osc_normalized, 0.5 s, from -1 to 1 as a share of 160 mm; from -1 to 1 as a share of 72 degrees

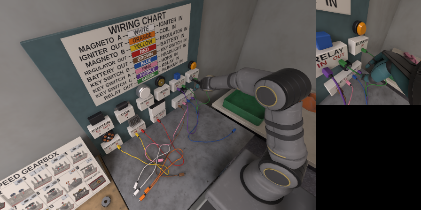R 562 -180 252, 55 10 -83, 24 -97 4, 12, tips 12 22 104, 13 56 105, 5 37 59. Base. Camera 125 401 800, 60 -40 -69, -62 -78 -8

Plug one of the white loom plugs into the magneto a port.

[-0.246, 0.750, -0.220, -0.141, 0.163, 0.307, 0.69, 0.000, 0.000, 0.000, 0.000, 0.000, 0.000, 0.000, -0.002, 0.012, 0.000, 0.000, 0.000]
